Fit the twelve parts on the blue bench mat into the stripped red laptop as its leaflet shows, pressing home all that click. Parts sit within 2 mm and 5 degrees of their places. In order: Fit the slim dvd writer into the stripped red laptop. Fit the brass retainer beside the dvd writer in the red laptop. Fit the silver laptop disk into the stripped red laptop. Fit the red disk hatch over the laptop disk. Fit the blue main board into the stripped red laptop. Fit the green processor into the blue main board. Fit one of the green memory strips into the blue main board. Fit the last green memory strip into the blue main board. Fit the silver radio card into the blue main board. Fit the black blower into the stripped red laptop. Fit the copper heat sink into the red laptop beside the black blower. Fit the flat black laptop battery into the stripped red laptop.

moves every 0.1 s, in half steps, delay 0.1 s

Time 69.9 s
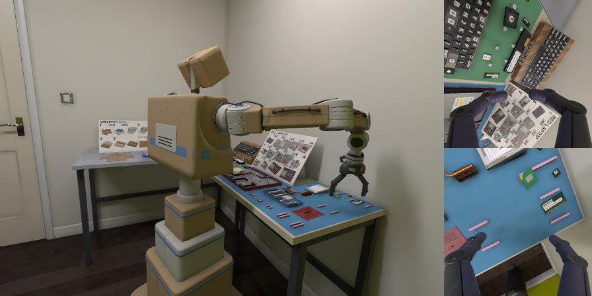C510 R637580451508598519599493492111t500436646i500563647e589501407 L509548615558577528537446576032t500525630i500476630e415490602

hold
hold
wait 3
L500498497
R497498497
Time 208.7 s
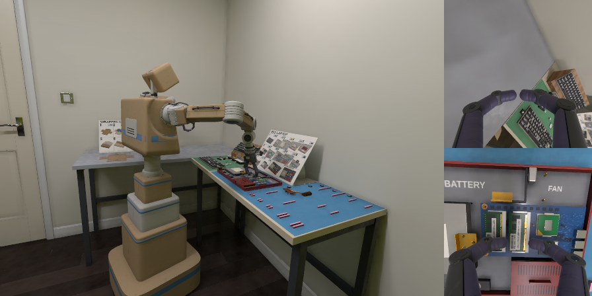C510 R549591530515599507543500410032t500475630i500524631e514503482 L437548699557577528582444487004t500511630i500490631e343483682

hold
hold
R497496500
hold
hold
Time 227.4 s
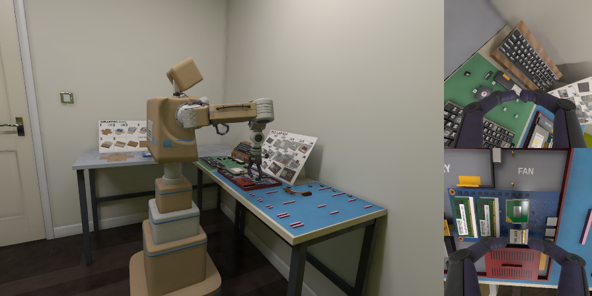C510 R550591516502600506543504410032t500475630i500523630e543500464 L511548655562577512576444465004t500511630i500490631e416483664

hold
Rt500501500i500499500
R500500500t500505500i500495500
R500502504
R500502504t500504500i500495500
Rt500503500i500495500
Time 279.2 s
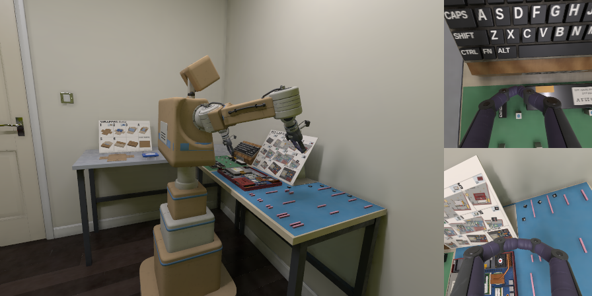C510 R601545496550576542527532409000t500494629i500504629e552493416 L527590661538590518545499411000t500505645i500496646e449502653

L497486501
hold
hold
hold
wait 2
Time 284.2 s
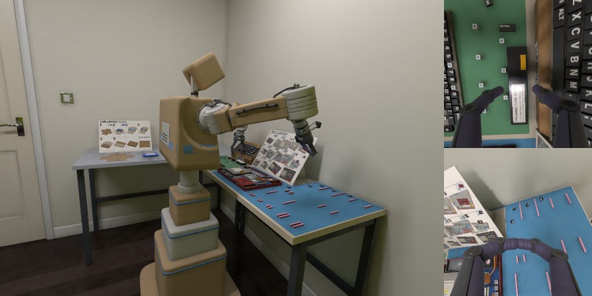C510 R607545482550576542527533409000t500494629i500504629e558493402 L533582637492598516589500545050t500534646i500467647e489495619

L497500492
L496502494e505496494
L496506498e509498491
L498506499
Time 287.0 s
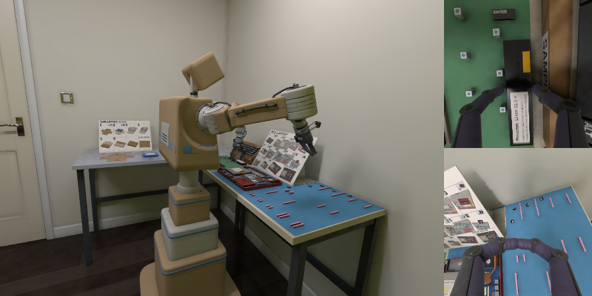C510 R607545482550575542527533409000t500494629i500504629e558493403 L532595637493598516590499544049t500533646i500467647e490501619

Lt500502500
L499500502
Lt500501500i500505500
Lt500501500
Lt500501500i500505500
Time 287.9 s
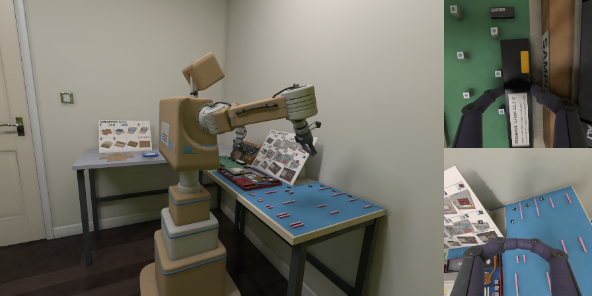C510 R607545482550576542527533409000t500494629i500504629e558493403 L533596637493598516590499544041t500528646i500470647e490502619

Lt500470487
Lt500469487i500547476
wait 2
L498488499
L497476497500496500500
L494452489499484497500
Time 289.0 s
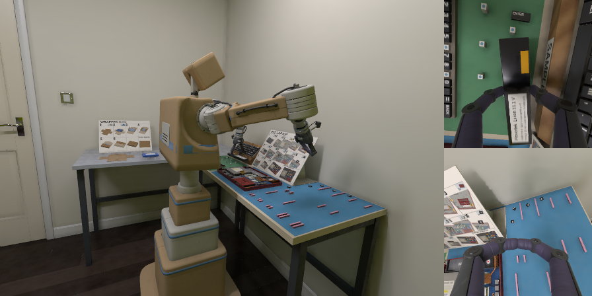C510 R607545482550576542527532409000t500494629i500504629e558493402 L532585631494599514577496564039t500526645i500471646e487495621

L493480418496424489500e506478487
L496490420495424491500e509482484
L497494424495426491500e514492484
L499498428494426493500e512500488
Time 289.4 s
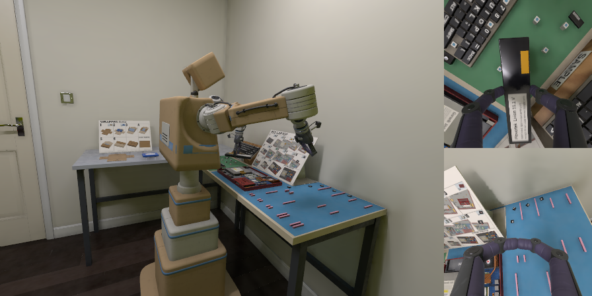C510 R607545482550576542527532409000t500494629i500504629e558493402 L531581613495599509531493595039t500526645i500471646e487489619

L502500431494426493500e516502483
L505500434494426493500e519506482
L509496436494424495500e519508482
L517494442494426495500e522502475
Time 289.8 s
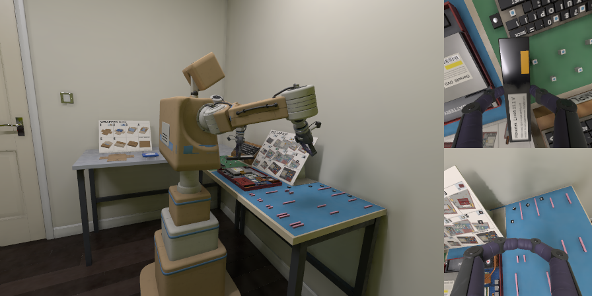C510 R607545482550576542527533409000t500494629i500504629e558493402 L532581597497600504476496597039t500526645i500471646e490489615

L522494442495424496500e526506470
L526496446495424498500e526512472
L527500449492426499500e526518472
L532496448492426499500e527510464
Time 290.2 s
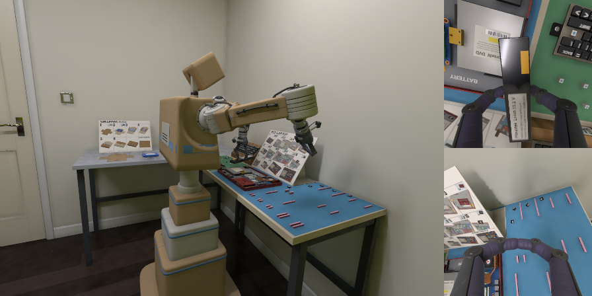C510 R607545482550576542527533409000t500494629i500504629e558493402 L538581584499600499428500569039t500526645i500471646e495490610

L536494448494426499500e526506461
L538494449494426499500
L540496445493424501500
L540500444493428501500
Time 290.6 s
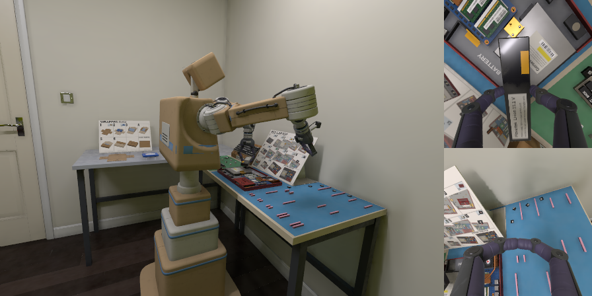C510 R607545482550576542527533409000t500494629i500504629e558493402 L546581573501600494402502520039t500526645i500471646e500493602

L540502439495432502500
L536506444495444502500
L531510450495456502500
L521512468497470501500
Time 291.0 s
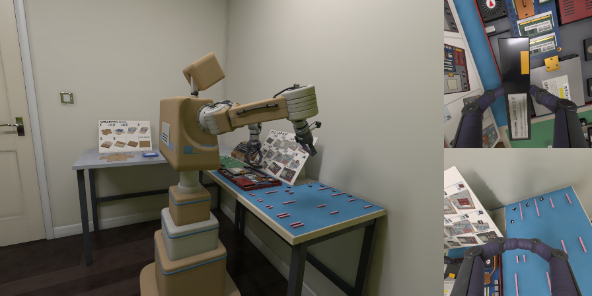C510 R607545482550576542527533409000t500494629i500504629e558493402 L556582560502599490404499471039t500526645i500471646e507499590

L508510486498484499500
L502506496498492499500
L496506500
L496506500501500498500
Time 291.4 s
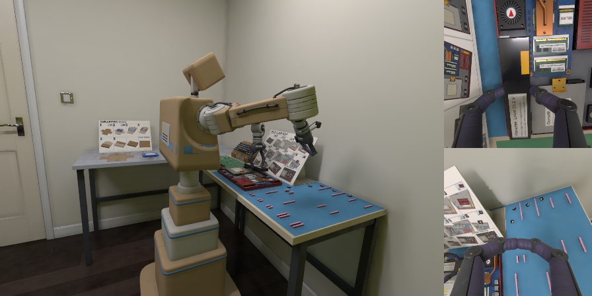C510 R607545482550576542527532409000t500494629i500504629e558493403 L560585556503599488410497456039t500526645i500471646e509502584

L496506500
L495504502
L495500502
L496500500
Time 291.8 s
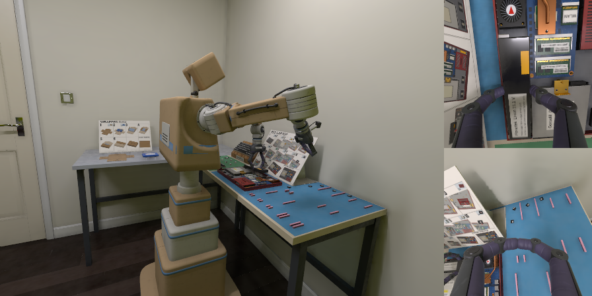C510 R607545482550576542527533409000t500494629i500504629e558493403 L560588556503599488410498456039t500526645i500471646e509504585

L496500500
hold
L495496502
hold
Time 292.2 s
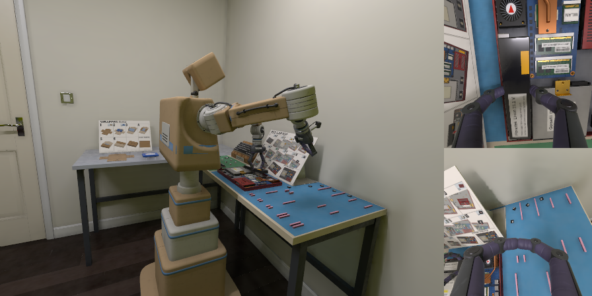C510 R607545482550576542527533409000t500494629i500504629e558493403 L560588556503599488410498456039t500526645i500471646e509504585

hold
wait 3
L495496502
hold
hold
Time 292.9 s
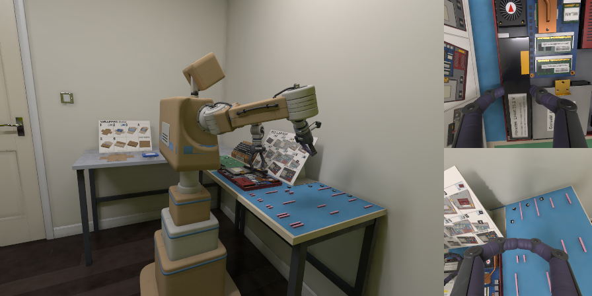C510 R607545482550576542527533409000t500494629i500504629e558493403 L559588556503599488410498456039t500526645i500471646e509504585

hold
L496496500504500502500
L496496500506500501500
L498498499511500500500
L500500500513500501500
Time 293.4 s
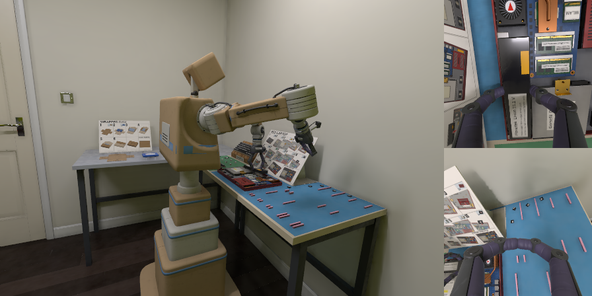C510 R607545482550576542527533409000t500494629i500504629e558493403 L559588556503600490410498456039t500526645i500471646e509504584

L500500500511500500500
L499498502508500501500
L497496501
hold
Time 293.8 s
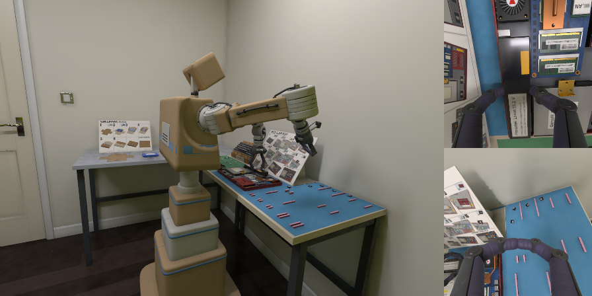C510 R607545482550576542527533409000t500494629i500504629e558493403 L560589556502600498410500456039t500526645i500471646e510504577

L496496500501500498500
hold
hold
hold
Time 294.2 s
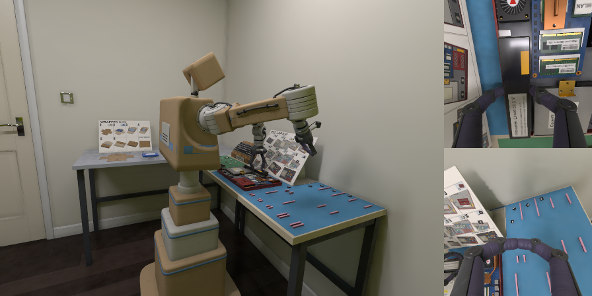C510 R607545482550576542527533409000t500494629i500504629e558493403 L560589556502600499410501456039t500526645i500471646e510504576

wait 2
L493498501501500498500
L493500501
L493502501
L495502502
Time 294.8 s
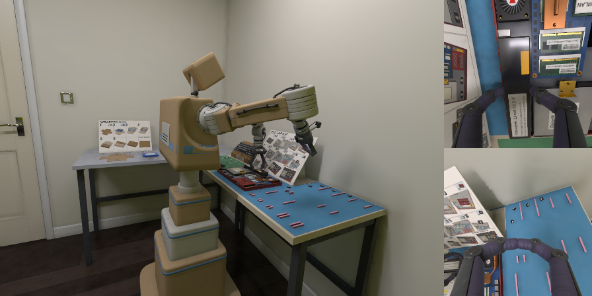C510 R607545482550576542527533409000t500494629i500504629e558493403 L560590556503600499410502456039t500526645i500471646e510504577

L495500502
L495500502
L495500502
L496500500
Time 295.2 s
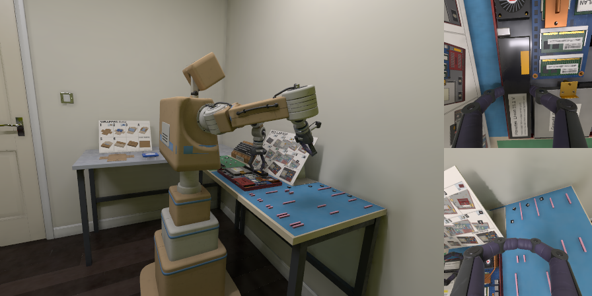C510 R607545482550576542527533409000t500494629i500504629e558493403 L560591556503600499410502456039t500526645i500471646e510505577

L496500500
L496502500
hold
L496502500
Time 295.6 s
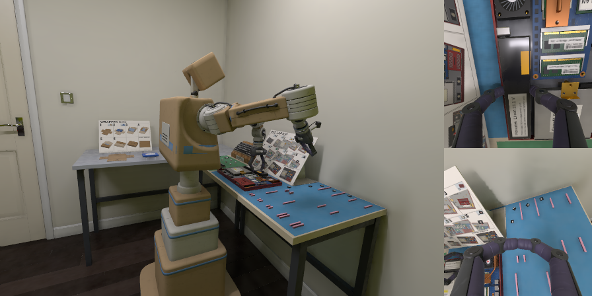C510 R607545482550576542527533409000t500494629i500504629e558493403 L560592556503600499410502456039t500526645i500471646e510505577

L496504500
L496504500
L497508501502500501500
hold
L496496500500500500500
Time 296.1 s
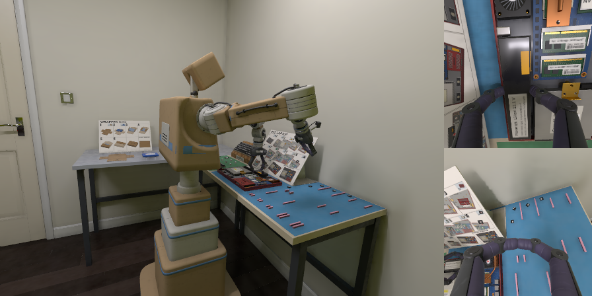C510 R607545482550575542527533409000t500494629i500504629e558493403 L560592556503600500410502456039t500527645i500472646e510506576

hold
L496496500
hold
hold
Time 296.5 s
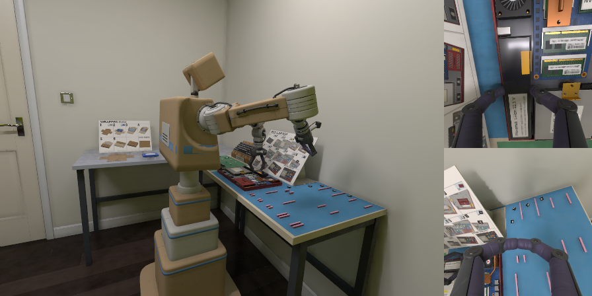C510 R607545482550576542527533409000t500494629i500504629e558493403 L560592556503600500410502456039t500527645i500472646e510506576

hold
L496498500t500479493i500532488
Lt500495499i500508499
Lt500501500i500499500
Lt500503500i500497500
Lt500506500i500494500
Lt500507500i500494500
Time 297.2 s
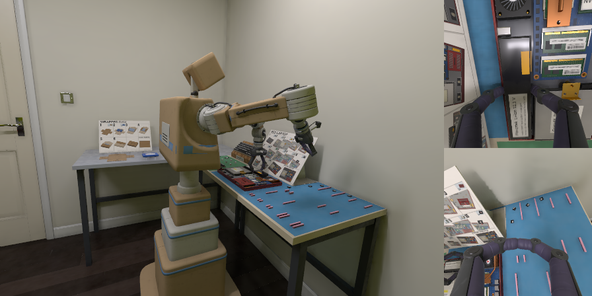C510 R607545482550576542527533409000t500494629i500504629e558493403 L561592556503600500410502456045t500530646i500469646e510506576

Li500496500
Lt500502500
L495496502
hold
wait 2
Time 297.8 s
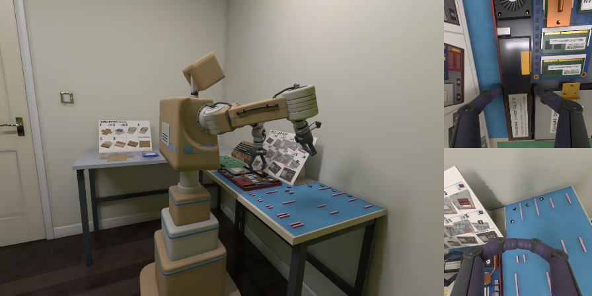C510 R607545482550576542527533409000t500494629i500504629e558493403 L560592556503600500410502456055t500536646i500464646e510506576

L495494502
L495490502
L495484502
L496476500
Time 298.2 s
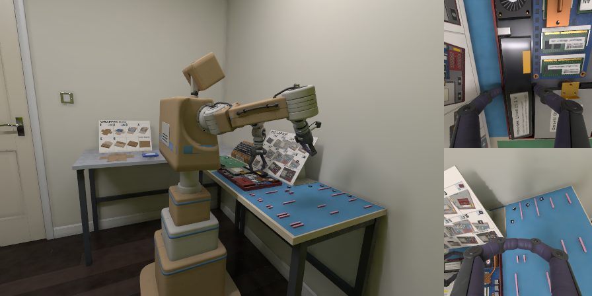C510 R607545482550576542527533409000t500494629i500504629e558493403 L560591556503600500410502456055t500536646i500464646e510505576

L496472500
L496476500
L495484502
L495492502
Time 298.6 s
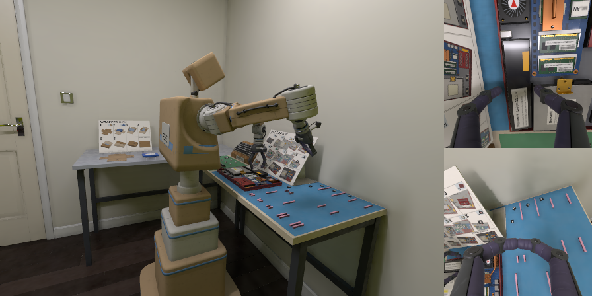C510 R607545482550576542527533409000t500494629i500504629e558493403 L560586556503600500410502456055t500536646i500464646e510502577

hold
hold
L495498502t500492500i500508500
L493500506t500488500i500512500
L491502511t500488500i500512500
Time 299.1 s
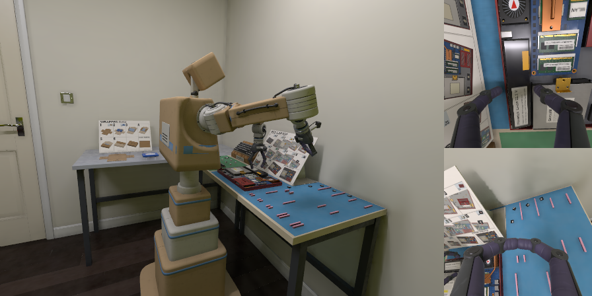C510 R607545482550576542527533409000t500494629i500504629e558493403 L560586556503600500410502456052t500534646i500465646e510502577

L490502513499500502500t500488500i500512500
L491502511t500493500i500511500
L491502511t500494499i500508498
L491502511t500499500i500501500
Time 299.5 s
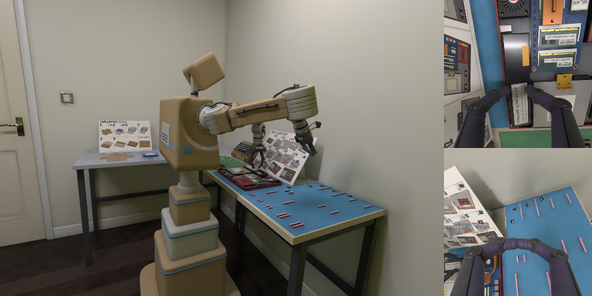C510 R607545482550576542527533409000t500494629i500504629e558493403 L559587558502600499410501456022t500519646i500480647e510502579

L491502509t500495498i500508497
L494500504499500502500t500484493i500523490
L495500502t500498499i500503499
L496502500t500490497i500513495
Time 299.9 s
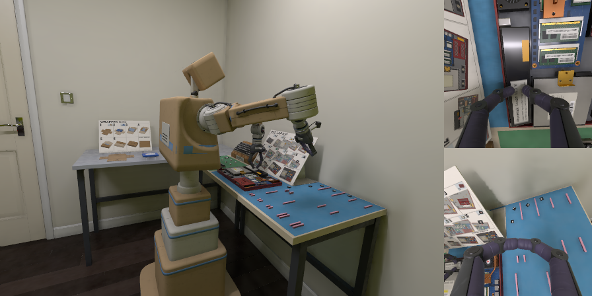C510 R607545482550576542527533409000t500494629i500504629e558493403 L559588560501600499410501456004t500512643i500491643e510503581

L496504500t500507504i500490505
L497504501
L497504501
L496504500i500494502
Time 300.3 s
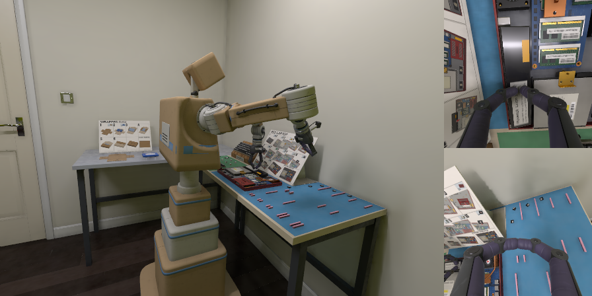C510 R607545482550576542527533409000t500494629i500504629e558493403 L559589560501600499410500456006t500513645i500490645e510504580

L496506500
L496506498i500493503
L496506498t500503501i500492503
L495508498i500491504
